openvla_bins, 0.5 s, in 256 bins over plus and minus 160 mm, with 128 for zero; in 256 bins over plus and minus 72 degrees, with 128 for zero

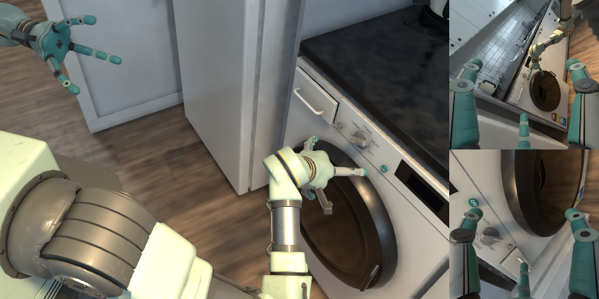R 250 47 956, 57 2 82, -82 -5 57, 142, tips 0 -82 147, 71 41 147, -71 41 147. L -275 -195 840, 91 36 -23, -41 87 -27, 142, tips 0 82 147, 71 -41 147, -71 -41 147. Camera 1505, -1 -67 -75

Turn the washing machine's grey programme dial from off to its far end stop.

132 123 123 83 160 75 255 128 128 128 128 128 128 128 128 128 128 128 128 128 128 128 255 128 128 128 128 128 128 128 128 128
